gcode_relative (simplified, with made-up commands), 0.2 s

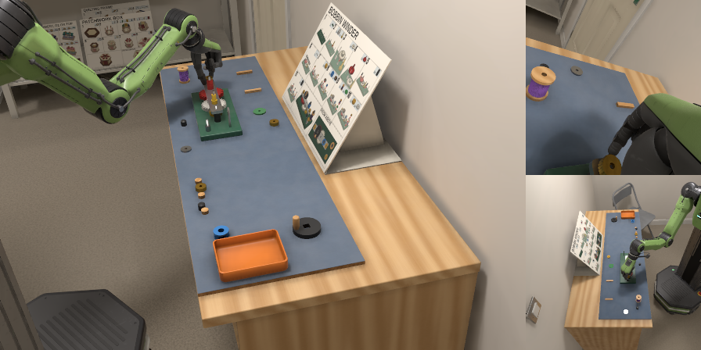R 643 -69 77, 1 -2 -100, 96 28 0, 16, tips 13 26 124, 17 70 125, 6 45 72, -10 42 63. Base. Camera -373 -1304 780, 58 60 -55, 68 -73 -6

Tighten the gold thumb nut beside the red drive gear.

G91 G1 X-0.1 Y0.3 Z-0.1 A0.0 B0.0 C0.0 S7.1
M100 (thumb) -9.9 6.5 0.1
M100 (index) 9.6 -5.6 0.1
